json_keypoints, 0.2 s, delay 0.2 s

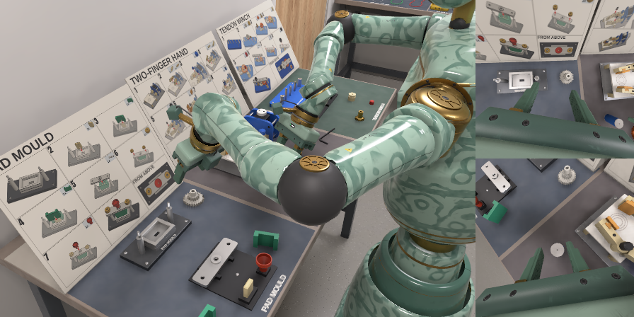R 405 140 883, 24 43 -87, 87 -49 0, 45. L 530 359 956, 44 -12 -89, -26 -96 0, 60. Base. Camera 65 969 1539, 40 -71 -58, -87 -49 0
{"right": {"points": [376.1, 88.1, 986.9, 377.0, 155.7, 882.6, 433.5, 124.1, 882.8]}, "left": {"points": [477.1, 373.5, 1063.0, 519.6, 320.2, 956.4, 540.7, 397.3, 956.3]}, "base": [0.0, 0.0, 0.000]}

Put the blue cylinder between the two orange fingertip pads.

{"right": {"points": [377.5, 86.5, 965.5, 378.5, 154.9, 861.7, 434.8, 122.8, 861.3]}, "left": {"points": [477.1, 373.3, 1062.9, 519.6, 320.1, 956.3, 540.7, 397.2, 956.2]}, "base": [0.0, 0.1, 0.000]}
